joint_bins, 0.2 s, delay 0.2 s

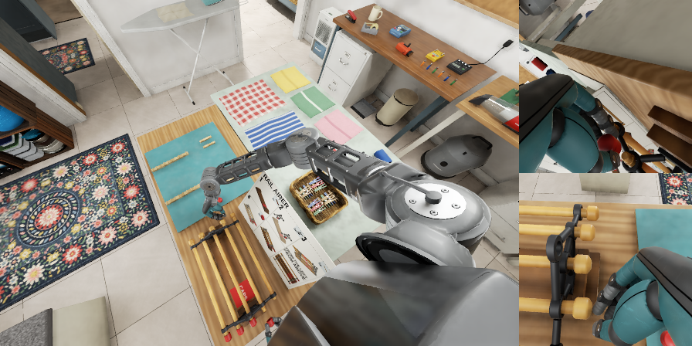R joints 54 24 -89 73 85 -59 -1, 430 -46 940, -57 -13 -81, 48 75 -45, 5, tips 15 37 124, 23 56 125, 6 57 125, -10 40 66. L joints -2 46 -116 94 -114 -67 12, 13 100 935, 95 -31 1, 28 86 42, 13, tips 15 -32 124, 24 -60 126, 6 -61 125, -10 -43 55. Torso joints 591. Base. Camera 200 -45 1733, 28 -31 -91, -74 -67 0

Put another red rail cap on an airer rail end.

128 128 128 128 128 128 128 14 128 128 128 128 128 128 128 128 128 128 128 128 128 128 128 128 128 128 128 0 128 129 128 128 128 128 128 128 128 128 128 128 128 128 128 128
